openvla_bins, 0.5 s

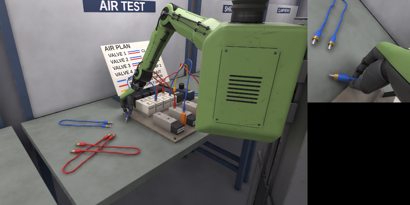R -130 47 1094, 10 93 35, -91 -6 41, 0, tips 20 38 125, 21 57 126, 6 33 91, -11 45 113. Base. Camera 1361, 0 -92 -39

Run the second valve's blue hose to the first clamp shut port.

128 91 112 128 128 128 0 128 128 128 128 128 128 128 128 128 128 128 128 128 128 128
